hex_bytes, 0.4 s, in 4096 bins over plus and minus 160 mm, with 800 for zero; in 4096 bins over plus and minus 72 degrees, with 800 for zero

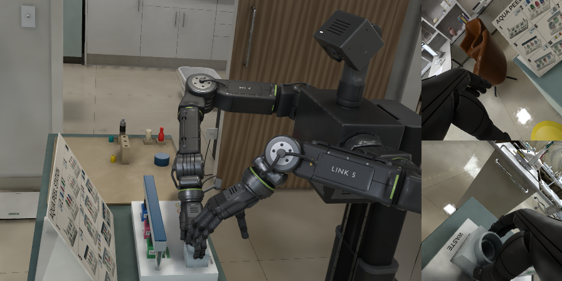R 46 757 1089, 1 100 0, 21 0 -98, 48, tips 12 9 104, 20 70 105, 5 70 105, -9 36 47, -18 35 43. L 78 547 835, 0 100 0, 98 0 22, 81, tips 13 10 103, 18 -89 104, 3 -90 105, -11 -90 102, -24 -88 86. Base. Camera 836, 4 39 92, 99 -11 0

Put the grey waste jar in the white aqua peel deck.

80780087F80080080095A800800800800800800800800800800800800800800800800800800800800800000800800800800800800800800800800800800800800800800800800
